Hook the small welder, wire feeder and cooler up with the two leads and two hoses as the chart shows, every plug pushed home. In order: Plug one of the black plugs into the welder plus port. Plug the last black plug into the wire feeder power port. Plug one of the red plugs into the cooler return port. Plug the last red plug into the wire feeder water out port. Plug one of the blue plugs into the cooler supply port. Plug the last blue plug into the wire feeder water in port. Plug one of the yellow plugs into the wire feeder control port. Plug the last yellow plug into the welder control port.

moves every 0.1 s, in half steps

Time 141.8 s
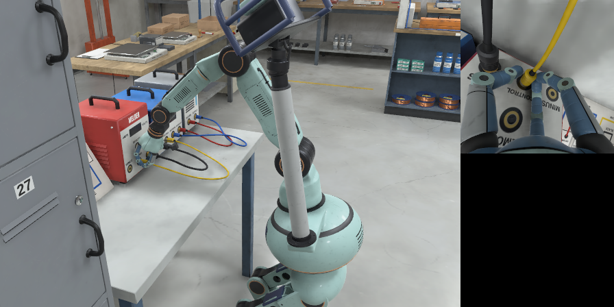C526 R410692616459590517461500408019t500462645i506503646m493503646e501583583

Rt500497500
Rt500505501
hold
Rt500504501
hold
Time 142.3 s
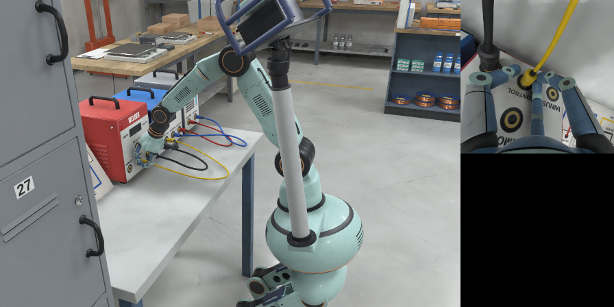C526 R410692616459589517461500408020t500462646i507504646m493504646e501583583

hold
hold
R509482491t500507501i520512501m481511501
R520462481m481511500
R531442469t500506500
R539428462m492505500
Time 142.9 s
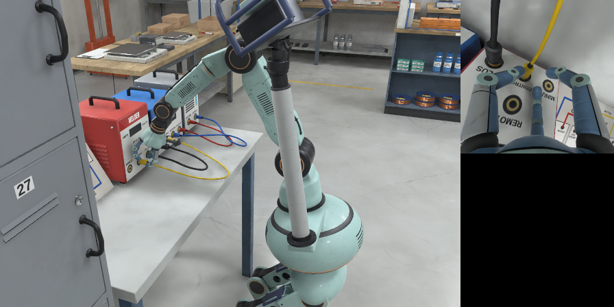C526 R414685613459589517461500408041t500469647i524514647m477513646e508579580

R547416462
R555412464
R561414472
R564420481
R559428489
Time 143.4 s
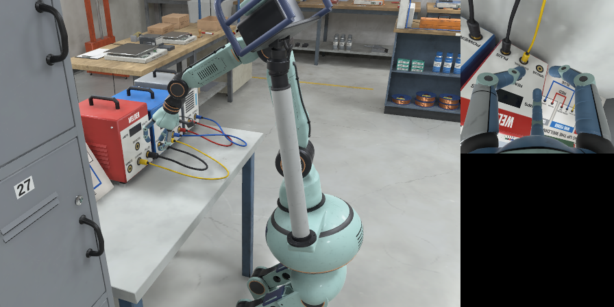C526 R429662604458589518461500408045t500469647i527515647m474515647e532570572

R556436495
R547450501
R539462504
R521480503
hold
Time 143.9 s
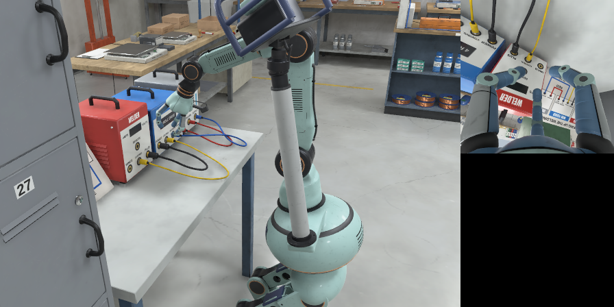C526 R441650604458589517461500408045t500469647i527515647m474515647e546569567

hold
hold
R500498500
hold
hold
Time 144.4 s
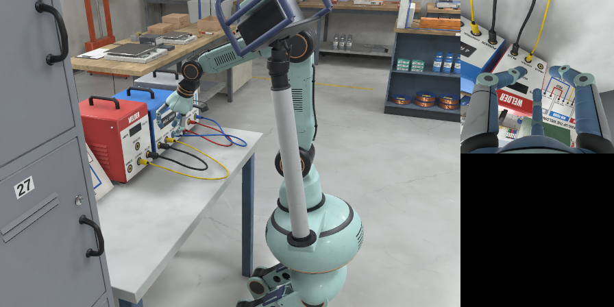C526 R441650604459589517461500408045t500469647i527515647m474515647e546569567

hold
hold
hold
hold
hold
